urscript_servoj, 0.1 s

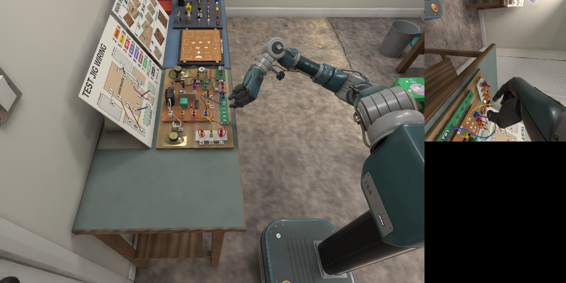R joints -33 50 51 109 -68 76 60, 389 -418 889, 78 3 -63, -2 100 3, 12, tips 15 28 124, 15 66 125, 7 44 74, -10 40 66, -21 39 59. Torso joints 607. Base. Camera 484 217 1550, -3 -57 -82, -100 2 1
servoj([-0.5718, 0.8648, 0.8972, 1.9059, -1.1883, 1.3181, 1.0427])
rq_move(224)
set_thumb([0.015, 0.028, 0.124])
set_index([0.015, 0.066, 0.125])
set_middle([0.007, 0.044, 0.074])
set_ring([-0.010, 0.040, 0.066])
set_little([-0.021, 0.039, 0.059])
set_torso([0.607])
set_base([0.000, 0.000, 0.0000])

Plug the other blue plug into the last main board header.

servoj([-0.5833, 0.8587, 0.9201, 1.9177, -1.1861, 1.3306, 1.0496])
set_middle([0.006, 0.044, 0.074])
set_little([-0.022, 0.039, 0.059])
set_base([0.000, 0.000, 0.0001])
